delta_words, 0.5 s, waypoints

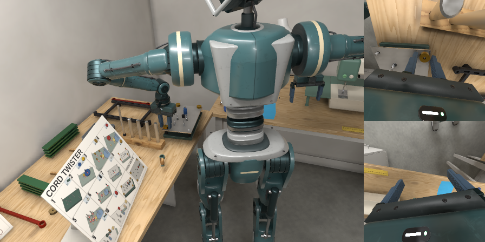R 508 703 1191, 0 100 0, -100 0 -3, 110. L -136 803 1191, 0 100 0, -90 0 43, 33. Base. Camera 869, -4 55 83, 100 7 0

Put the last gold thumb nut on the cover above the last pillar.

R right 0 L left 1 up 12 near 1 tipaway 0 B500500500
